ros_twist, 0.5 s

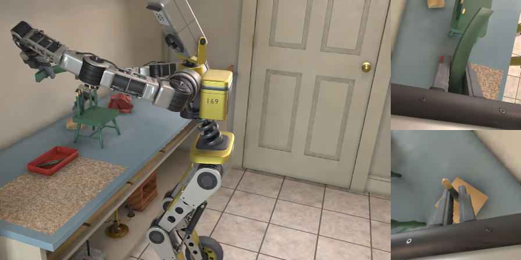R 633 -150 91, 37 60 -70, 85 -53 0, 10. L 556 185 359, -7 -53 -85, -99 14 0, 18. Base. Camera -262 1565 798, 16 -90 -40, -98 -19 3

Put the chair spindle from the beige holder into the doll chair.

right_twist: {linear: {x: 0.000, y: -0.001, z: 0.087}, angular: {x: 0.00, y: 0.00, z: 0.00}}
right_gripper: {position: 0.000}
left_twist: {linear: {x: 0.000, y: 0.000, z: 0.000}, angular: {x: 0.00, y: 0.00, z: 0.00}}
left_gripper: {position: 0.000}
cmd_vel: {linear: {x: 0.000, y: 0.000}, angular: {z: 0.000}}
